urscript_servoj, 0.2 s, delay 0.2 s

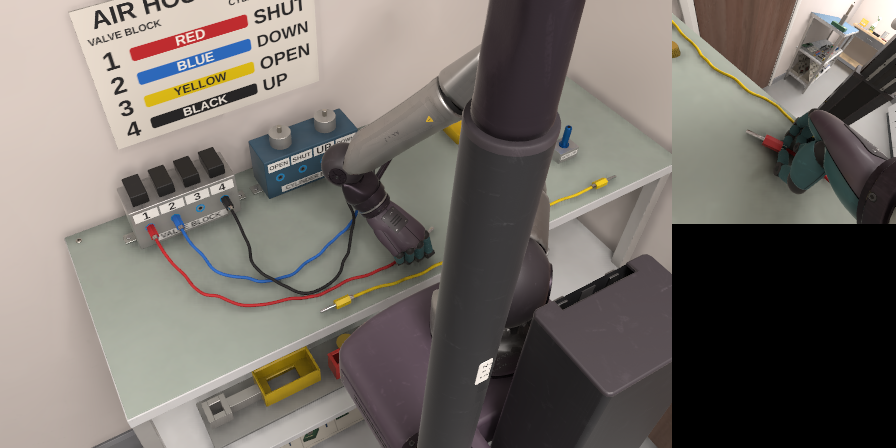R joints 41 78 47 100 107 -85 34, 390 -120 -6, 7 -23 -97, -95 -31 0, 0, tips 18 36 105, 19 55 107, 7 44 68, -10 40 61, -21 40 55. Torso joints 826. Base. Camera -266 365 964, 60 -30 -74, -47 -88 -3
servoj([0.7101, 1.3640, 0.8271, 1.7416, 1.8717, -1.4787, 0.5950])
rq_move(255)
set_thumb([0.018, 0.036, 0.105])
set_index([0.019, 0.055, 0.107])
set_middle([0.007, 0.044, 0.068])
set_ring([-0.010, 0.040, 0.061])
set_little([-0.021, 0.040, 0.055])
set_torso([0.826])
set_base([0.000, 0.000, 0.0000])

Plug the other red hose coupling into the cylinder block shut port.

servoj([0.7097, 1.3390, 0.8393, 1.7618, 1.8706, -1.4868, 0.5751])
set_thumb([0.019, 0.044, 0.102])
set_index([0.021, 0.047, 0.102])
set_middle([0.007, 0.044, 0.064])
set_ring([-0.010, 0.041, 0.058])
set_little([-0.021, 0.040, 0.052])
